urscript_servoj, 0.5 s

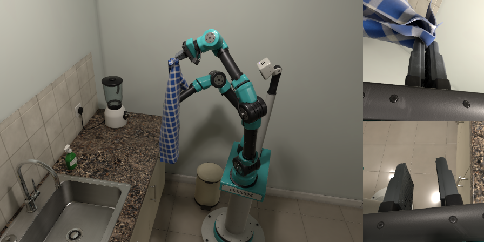R joints -28 45 89 54 61 -113, 517 174 1048, -34 83 -45, 93 38 0, 32. L joints -41 0 65 -54 80 132, 453 310 1644, 83 16 -53, 49 26 83, 4. Camera 13 1561 2135, 26 -80 -55, -94 -34 5
servoj([-0.4949, 0.7786, 1.5507, 0.9489, 1.0664, -1.9806]) # right
rq_move(168) # right
servoj([-0.7163, -0.0055, 1.1330, -0.9400, 1.3923, 2.3058]) # left
rq_move(245) # left

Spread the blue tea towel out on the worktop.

servoj([-0.5469, 0.9067, 1.4186, 1.1309, 1.2432, -2.0682]) # right
servoj([-0.7154, -0.0062, 1.1341, -0.9400, 1.3897, 2.3053]) # left
rq_move(255) # left
